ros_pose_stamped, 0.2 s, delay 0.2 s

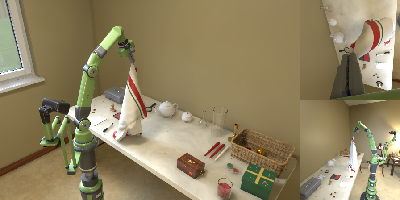R 316 234 640, 36 28 -89, -57 -69 -45, 2. Camera 363 -1301 1153, 3 89 -45, 100 -4 0
pose: {position: {x: 0.3160, y: 0.2339, z: 0.6404}, orientation: {x: -0.910, y: 0.342, z: -0.120, w: 0.201}}
gripper: {position: 0.0018}

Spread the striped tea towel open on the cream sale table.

pose: {position: {x: 0.3220, y: 0.2132, z: 0.7179}, orientation: {x: -0.847, y: 0.371, z: -0.202, w: 0.322}}
gripper: {position: 0.0031}
